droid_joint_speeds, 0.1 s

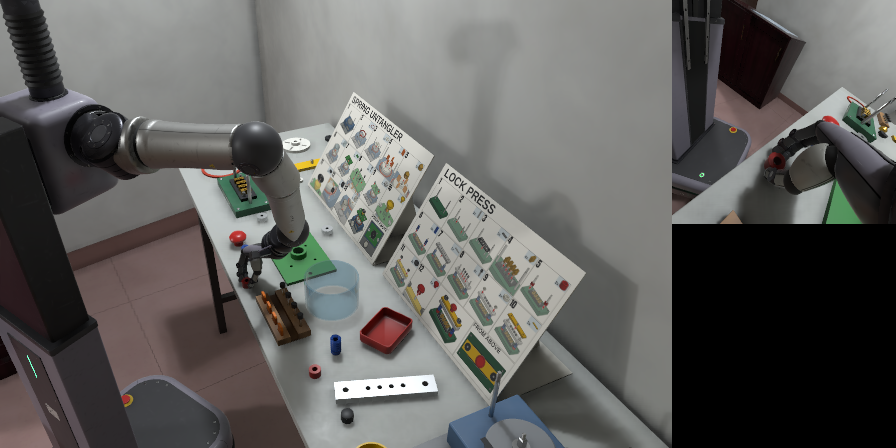R joints 130 70 -10 108 -21 -39 -105, 241 -267 16, -33 9 -94, 26 96 0, 17, tips 12 24 104, 20 53 106, 5 53 105, -8 34 52. Torso joints 810. Base. Camera -472 -1062 887, 66 49 -57, 59 -81 -2

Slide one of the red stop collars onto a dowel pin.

[0.90, -0.18, -0.78, 0.30, 0.11, -0.05, 0.02, 0.98, 0.000, 0.000, 0.000, 0.000, 0.000, 0.000, 0.000, 0.000, 0.000, 0.000, 0.000, 0.000, 0.001, 0.000, 0.000, 0.00]
